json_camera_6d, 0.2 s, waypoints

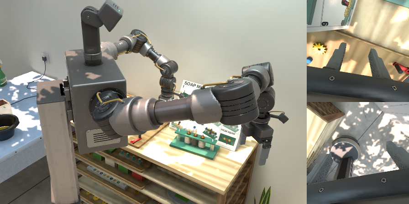R 344 171 1078, -2 88 47, 30 46 -84, 110. L 72 69 1814, -4 87 48, -45 42 -79, 47. Base. Camera 1029, 2 -88 -47
{"right": {"position": [0.344, 0.171, 1.078], "rotation": [0.954, -0.129, 0.272, 0.300, 0.457, -0.837], "gripper": 0.110}, "left": {"position": [0.072, 0.069, 1.814], "rotation": [0.890, 0.252, -0.381, -0.455, 0.416, -0.787], "gripper": 0.047}, "base": [0.000, 0.000, 0.000]}

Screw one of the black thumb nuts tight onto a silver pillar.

{"right": {"position": [0.344, 0.171, 1.078], "rotation": [0.954, -0.129, 0.272, 0.300, 0.456, -0.838], "gripper": 0.110}, "left": {"position": [0.021, 0.062, 1.890], "rotation": [0.876, 0.307, -0.372, -0.475, 0.413, -0.777], "gripper": 0.045}, "base": [0.000, 0.000, 0.000]}
